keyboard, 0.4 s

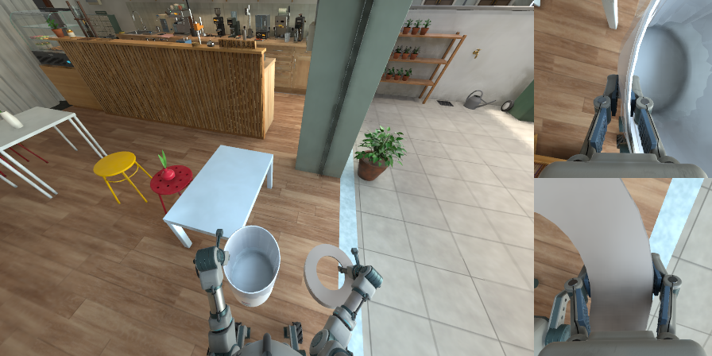R 408 1015 325, -4 90 44, 100 1 9, 57. L -187 818 309, 4 93 37, 100 -2 -6, 11. Base. Head 0 46. Camera 1599, 0 72 69, 100 0 0

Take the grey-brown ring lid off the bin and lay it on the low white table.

R> x9 L> a1 x11 B 25 39 1.2
